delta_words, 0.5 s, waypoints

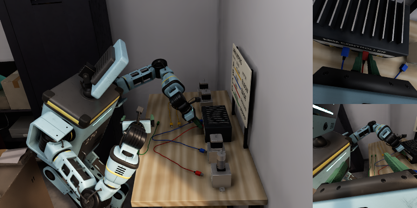R -133 626 1037, -3 19 98, 100 5 2, 110. L 174 878 1328, 57 82 -2, -6 1 -100, 17. Base. Camera 938, -4 48 88, 100 8 0

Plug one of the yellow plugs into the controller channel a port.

R right 0 L left 2 tipaway 0 open 17 B500500500
